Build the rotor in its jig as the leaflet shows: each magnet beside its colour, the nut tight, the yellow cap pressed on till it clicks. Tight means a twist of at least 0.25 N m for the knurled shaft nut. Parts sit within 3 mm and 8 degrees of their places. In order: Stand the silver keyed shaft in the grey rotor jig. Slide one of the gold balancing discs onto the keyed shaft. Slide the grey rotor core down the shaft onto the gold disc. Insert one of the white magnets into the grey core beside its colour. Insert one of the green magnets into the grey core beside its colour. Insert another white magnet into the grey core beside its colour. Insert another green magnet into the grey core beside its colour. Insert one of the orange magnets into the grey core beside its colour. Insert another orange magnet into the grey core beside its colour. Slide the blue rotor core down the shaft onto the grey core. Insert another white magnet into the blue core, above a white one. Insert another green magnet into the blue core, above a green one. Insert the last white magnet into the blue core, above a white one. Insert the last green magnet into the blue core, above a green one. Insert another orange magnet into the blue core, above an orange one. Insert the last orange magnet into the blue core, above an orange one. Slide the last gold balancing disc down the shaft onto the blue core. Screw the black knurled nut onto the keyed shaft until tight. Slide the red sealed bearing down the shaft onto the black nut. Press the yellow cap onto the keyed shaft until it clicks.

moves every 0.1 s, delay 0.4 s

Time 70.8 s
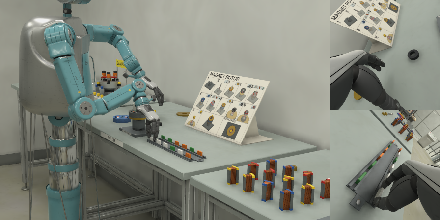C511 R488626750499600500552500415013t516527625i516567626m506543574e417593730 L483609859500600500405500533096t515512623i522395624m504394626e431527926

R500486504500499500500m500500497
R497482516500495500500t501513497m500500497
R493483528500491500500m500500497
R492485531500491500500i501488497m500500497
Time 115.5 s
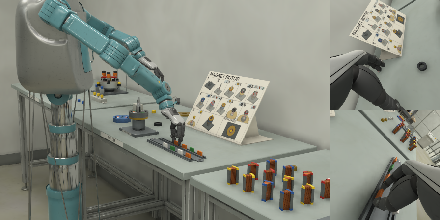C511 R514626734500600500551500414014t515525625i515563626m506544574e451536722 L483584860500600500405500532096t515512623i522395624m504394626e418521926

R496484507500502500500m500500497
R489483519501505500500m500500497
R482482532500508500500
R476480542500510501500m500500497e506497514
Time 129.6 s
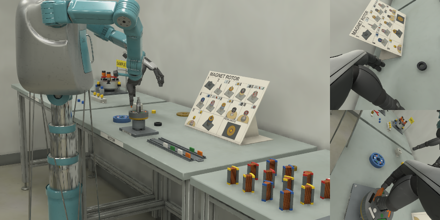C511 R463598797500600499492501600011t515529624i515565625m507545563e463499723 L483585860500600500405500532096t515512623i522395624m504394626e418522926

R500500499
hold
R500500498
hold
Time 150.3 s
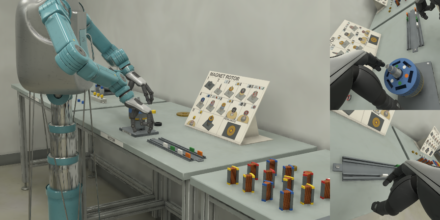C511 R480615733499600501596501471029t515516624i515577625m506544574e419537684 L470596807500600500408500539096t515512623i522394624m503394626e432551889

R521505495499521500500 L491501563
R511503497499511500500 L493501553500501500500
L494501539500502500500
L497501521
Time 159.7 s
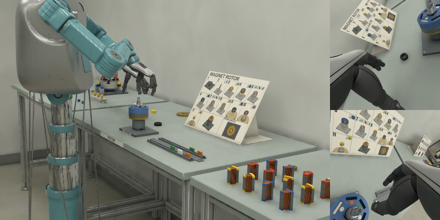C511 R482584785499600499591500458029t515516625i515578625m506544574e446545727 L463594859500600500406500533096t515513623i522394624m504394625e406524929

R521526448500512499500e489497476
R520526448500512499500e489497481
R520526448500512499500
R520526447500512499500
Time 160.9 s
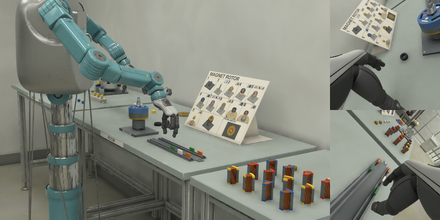C511 R507615719499600500555501416029t515516625i515578625m506544574e434544702 L463594859500600500406500533096t515513623i522394624m504394625e406524929

R500500500
hold
hold
hold
hold
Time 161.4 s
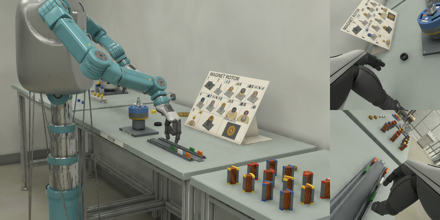C511 R509618715500600500551500414029t515516625i515578625m506544574e435544703 L463594859500600500406500533096t515513623i522394624m504394625e406524929

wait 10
R501509501499501500500t500502500i500498500
R502518501t500506500i500495500
R501519501
R500515500t500505500i500495500
R499509500t500505500i500495500
Rt500505500i500495500
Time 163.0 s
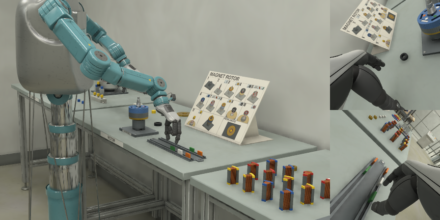C511 R509621715500600500551500414028t515517625i515577625m506544574e436545706 L463594859500600500406500533096t515513623i522394624m504394625e406524929

R500500500t500505500i500495500
Rt500505500i500495500
Rt500505500i500495500
Rt500505500i500495500
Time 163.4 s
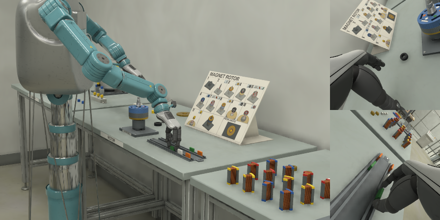C511 R509626715500600499551499414020t515523625i515572625m506544574e436547708 L463594859500600500406500533096t515513623i522394624m504394625e406524929

Rt500503499i500497499
R500499500t500507498i501493498m500500498
R500494501t501511496i502489496m500500497
R499487504500498500500t501512497i502488497m500500497
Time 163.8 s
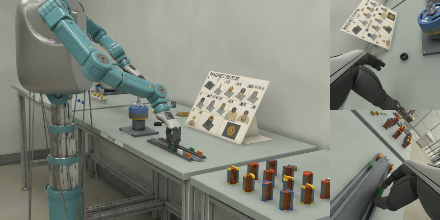C511 R509626715500600499551499414012t515528625i515566626m506544574e436547708 L463594859500600500406500533096t515513623i522394624m504394625e406524929

R495485514500491500500t501513497m500500497
R489486526500482500500m500500497
R484484539500474500500m500500497e491494481
R481481548500468500500t501512497m500500497e493491482
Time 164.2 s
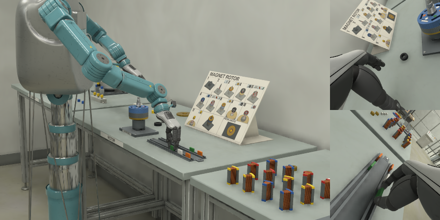C511 R509625715500600499551499414011t515529625i515565625m506544573e436547708 L463594859500600500406500533096t515513623i522394624m504394625e406524929

R478480552501464501500
R477479552501463501500m500500497
R477479552500463501500
R478478552500464500500m500500497
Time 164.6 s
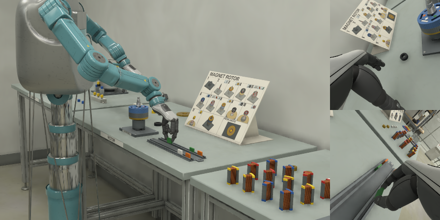C511 R504617728501600499573499432010t515530625i516565626m506544568e432544700 L463594859500600500406500533096t515513623i522394624m504394625e406524929

R478478552501464500500e507490496
R477479551501463501500e511488499
R477479551500463501500m500501499e514489503
R478480552500463501500e517491509
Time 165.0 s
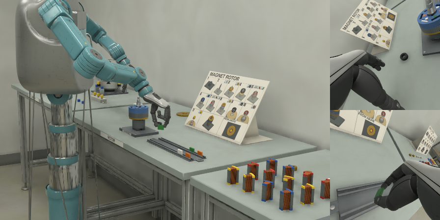C511 R496610747500600499596499472010t515530625i516565626m506544566e431542696 L463594859500600500406500533096t515513623i522394624m504394625e406524929

R480482551501465500500e519491513
R482485548501468500500
R486491537500475501500
R491497526500483501500
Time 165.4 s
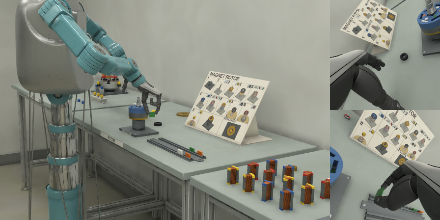C511 R486601768500600499597500525010t515530625i516565626m506544564e435538696 L463594859500600500406500533096t515513623i522394624m504394625e406524929

R496500513501492500500
R499500505501497500500
hold
hold
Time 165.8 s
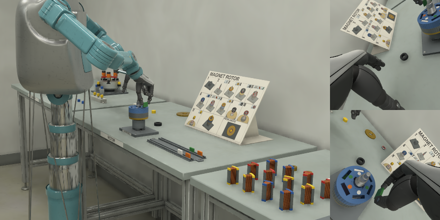C511 R479595788501600499576500565010t515530625i516565626m506545563e442534702 L463594859500600500406500533096t515513623i522394624m504394625e406524929

hold
hold
hold
hold
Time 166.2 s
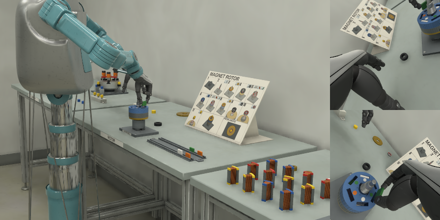C511 R478594791500600500571500571010t515530625i516565626m506545563e444534704 L463594859500600500406500533096t515513623i522394624m504394625e406524929

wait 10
R498503499499500500500
R497507498499500499500
R497508498
R499507499
R500506500
R500507500
hold
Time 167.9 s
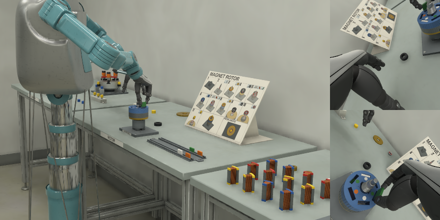C511 R477596791501600499571500571010t515530625i516565626m506545563e443535704 L463594859500600500406500533096t515513623i522394624m504394625e406524929

hold
hold
hold
hold
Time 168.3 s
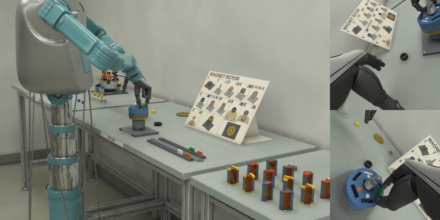C511 R477599791501600499571500571010t515530625i516566626m506545563e442536704 L463594859500600500406500533096t515513623i522394624m504394625e406524929

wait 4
R500501500t502508498i501491498
Rt500502499i500497499
Rt500499500i500501500
Rt500499500i500502500
Rt500498500i500502500
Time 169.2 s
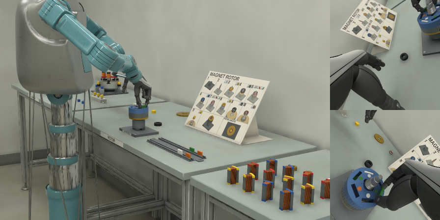C511 R477599791501600499571500571010t515530625i516566626m506545563e442537704 L463594859500600500406500533096t515513623i522394624m504394625e406524929

Rt500497500i500503500
R500499500t500492500i500506500m500499502
R501498499t500486500i500513500m500499506
R503494494500503500500t500489500m500498507
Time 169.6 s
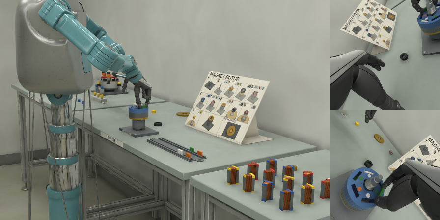C511 R477599791501600499571500571013t515528625i515567626m506545563e442537704 L463594859500600500406500533096t515513623i522394624m504394625e406524929

R506493486500508500500t500495500i500504500m500499507
R513499472500517500500m500500505
R519508459500525500500m500501504e485501483
R523512449500531500500i500499500e483502482
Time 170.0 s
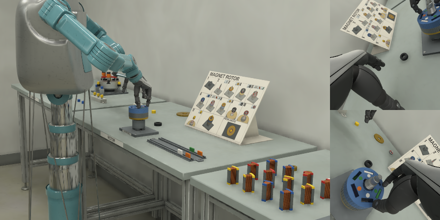C511 R477599790501600499571500570027t515518625i515576626m506544567e442536704 L463594859500600500406500533096t515513623i522394624m504394625e406524929

R525514445500533500500e483503484
R525515444500534500500e485504488
R526515444500534500500e488503492
R526515443500534500500e491503495
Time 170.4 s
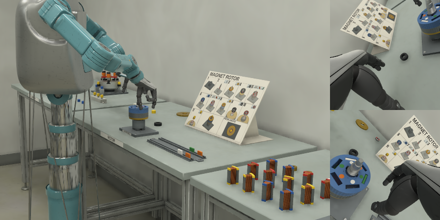C511 R483599777501600499588500548030t515516625i515578626m506543573e438536698 L463594859500600500406500533096t515513623i522394624m504394625e406524929

R526514443500533500500e494503498
R525514444500533500500e498504501
R525514444499534499500e502505505
R525514444499534499500e505505509
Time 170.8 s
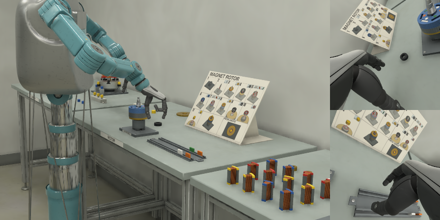C511 R494605753500600500600500500030t515516625i515578626m506544574e432537693 L463594859500600500406500533096t515513623i522394624m504394625e406524929

R526514445500533499500
R524513447500532500500
R522513452500529500500
R517510464499522500500
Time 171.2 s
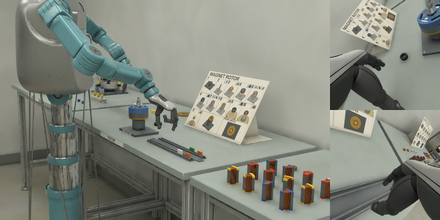C511 R504611729500600500588500453030t515516625i515578626m506544574e431539693 L463594859500600500406500533096t515513623i522394624m504394625e406525929

R512507476499515499500
R507503488499508499500
hold
hold
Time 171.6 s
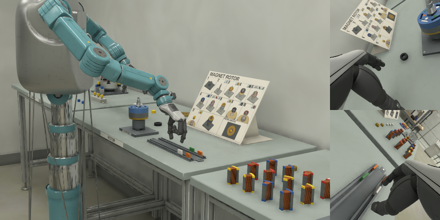C511 R514617707499600501559501419030t515516625i515578626m506544574e435541700 L463594859500600500406500533096t515513623i522394624m504394625e406524929

R500500501
hold
hold
hold
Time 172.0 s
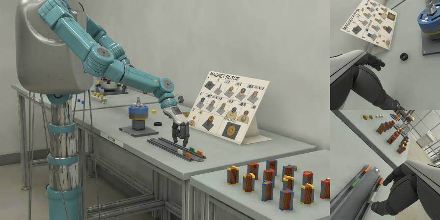C511 R516618702500600500550500414030t515516625i515578626m506544574e438541704 L463594859500600500406500533096t515513623i522394624m504394625e406524929

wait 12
R500509501t500505500i500495500
R500518502500499501500
R500519502t500505500i500495500
R500515500t500505500i500495500
Rt500504500i500495500
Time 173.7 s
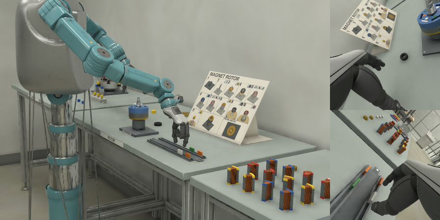C511 R516618703500600500551500414030t515516625i515578626m506544574e438541704 L463594859500600500406500533096t515513623i522394624m504394625e406524929

R499503500t500504500i500494500
Rt500505500i500494500
Rt500505500i500494500
Rt500505500i500494500
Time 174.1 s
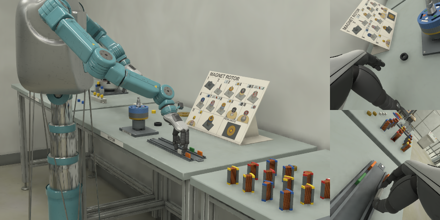C511 R516626703499600500552500414020t515522625i515571626m506544574e440544709 L463594859500600500406500533096t515513623i522394624m504394625e406524929

Rt500502499i500497499
Rt500506498i501493498m500500499
Rt500511497i501489497m500500497
Rt501513497i502489497
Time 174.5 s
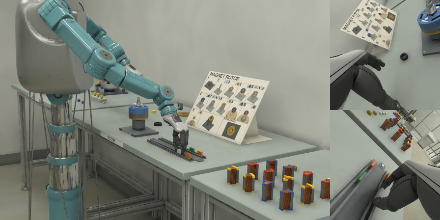C511 R516626703499600500552500414013t516527625i515565626m506544574e439544709 L463594859500600500406500533096t515513623i522394624m504394625e406524929

R500499500t501513497i502488496m500500497
R500493501m500500497
R498486505500499500500m500500497
R491483518500495500500m500500497e492495481
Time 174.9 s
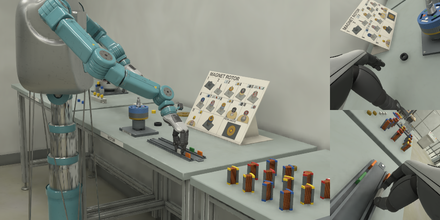C511 R516626703499600500552500414011t515527624i515563626m506544572e439544709 L463594859500600500406500533096t515513623i522394624m504394625e406524929

R483482532500492500500e489496480
R475481545500489500500m500500497e487498482
R471480553500486500500e488500487
R468480556500485501500e491501492
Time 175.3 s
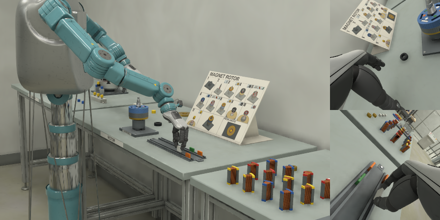C511 R515622705500600500553500415011t515527624i516563625m507544569e439543707 L463594859500600500406500533096t515513623i522394624m504394625e406524929

R468480556500484501500m500500497e495502497
R468480556501484501500e498503501
R468480556501484501500e501505506
R468480557500485500500e504506512
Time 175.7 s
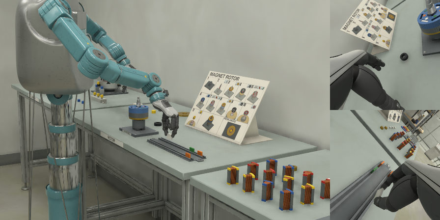C511 R505614724500600499567499426011t515527624i516563625m507544566e434542700 L463594859500600500406500533096t515513623i522394624m504394625e406524929

R468481557500485500500e507507518
R469481557500485501500e509508522
R469482557500485501500e510509527
R471483557500486500500e511510532
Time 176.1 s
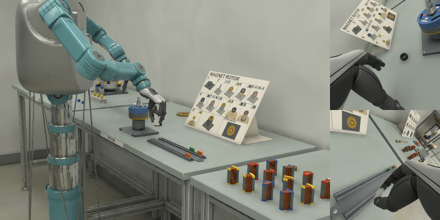C511 R491605748500600500582500443011t515527624i516563625m507544563e432544700 L463594859500600500406500533096t515513623i522394624m504394625e406525929

R472486554500487500500e510509535
R478492544500490501500
R485498531500493501500
R492501516
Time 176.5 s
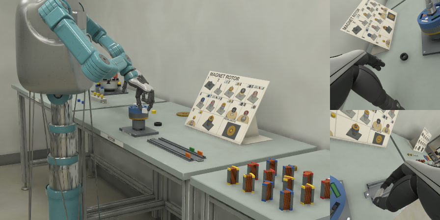C511 R478597772500600500592500462011t515527624i516563625m507544563e436547709 L463594859500600500406500533096t515513623i522394624m504394625e406524929

Rt502513497i501489497m500501499
R500500501
hold
hold
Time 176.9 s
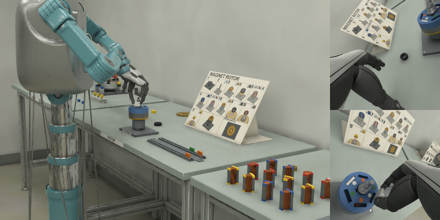C511 R470595788500600499597500474011t515527624i516563625m507544563e439551721 L463594859500600500406500533096t515513623i522394624m504394625e406524929

hold
hold
hold
hold
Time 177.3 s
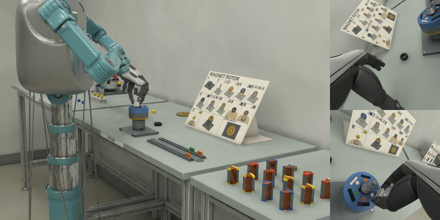C511 R470595789500600500597500474011t516528624i515564625m507545562e439551723 L463594859500600500406500533096t515513623i522394624m504394625e406524929

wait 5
R499504499500498500500
R498508498500497499500
R498510498
R499509499500499500500
R500506499
R500503500
hold
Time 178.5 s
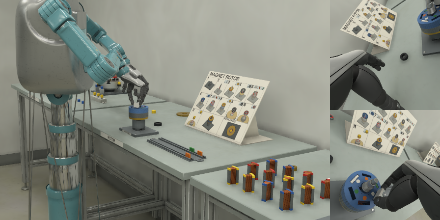C511 R470596789500600500597500476011t516528624i515564625m507545562e438551722 L463594859500600500406500533096t515513623i522394624m504394625e406524929

hold
hold
hold
hold
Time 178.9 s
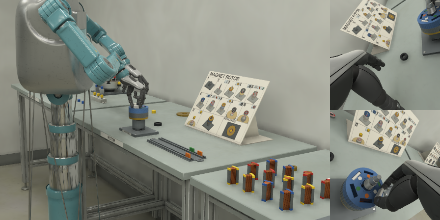C511 R470599788500600500597500477011t516528624i515564625m507545562e437552721 L463594859500600500406500533096t515513623i522394624m504394625e406524929

hold
hold
hold
hold
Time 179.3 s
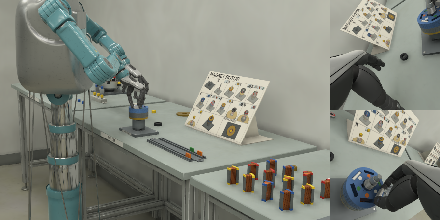C511 R469599788500600500597500477011t516528624i515564625m507545562e437552721 L463594859500600500406500533096t515513623i522394624m504394625e406524929

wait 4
Rt500513497
Rt500512497
Rt500506499i501494499 L506495500
R500501500t501500500i500500499 L516488500
Rt500499500i500501500 L528478501
Rt500498500i500502500 L539469501
Rt500497500i500502500 L540468501
Rt500496500i500503500 L532473500
